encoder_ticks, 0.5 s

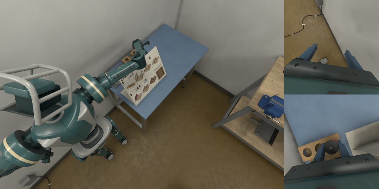R joints 88 106 -115 69 -100 56 69, 170 -796 942, -4 -35 -94, -99 14 -1, 39. L joints 41 58 -122 97 1 -48 -26, 225 383 667, 26 22 -94, 76 -65 5, 90. Torso joints 489. Base. Camera -418 -126 1975, 29 -31 -90, -75 -66 -2
3048,3254,740,2827,910,2680,2829,39,2514,2713,656,3155,2063,1503,1748,90,489,0,0,2048

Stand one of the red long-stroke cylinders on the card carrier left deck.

3033,3208,647,2790,966,2591,2846,33,2513,2713,656,3155,2063,1504,1749,90,489,0,0,2048
